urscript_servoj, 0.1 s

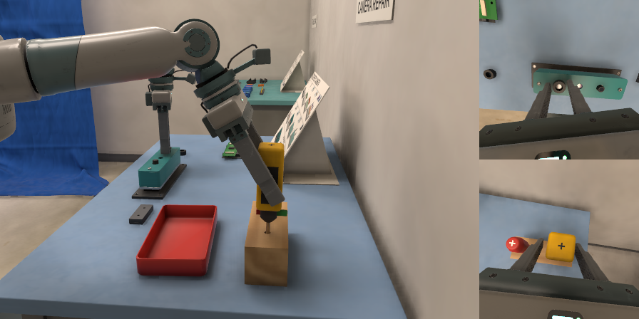R joints 97 54 -90 64 -99 69 -159, 810 -567 155, 49 -8 -87, -17 -98 0, 74. L joints 94 11 -90 92 94 -91 83, 585 -41 84, 0 0 -100, 4 -100 0, 39. Torso joints 570. Camera 695 -1205 402, 8 95 -30, 100 -9 0
servoj([1.6999, 0.9494, -1.5733, 1.1204, -1.7278, 1.2040, -2.7700]) # right
rq_move(107) # right
servoj([1.6460, 0.1898, -1.5668, 1.6046, 1.6419, -1.5842, 1.4525]) # left
rq_move(178) # left
set_torso([0.570])

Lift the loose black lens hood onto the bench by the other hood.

servoj([1.6955, 0.9508, -1.5732, 1.1229, -1.7321, 1.1932, -2.7670]) # right
rq_move(187) # right
servoj([1.6345, 0.1887, -1.5505, 1.6021, 1.6314, -1.6006, 0.7974]) # left
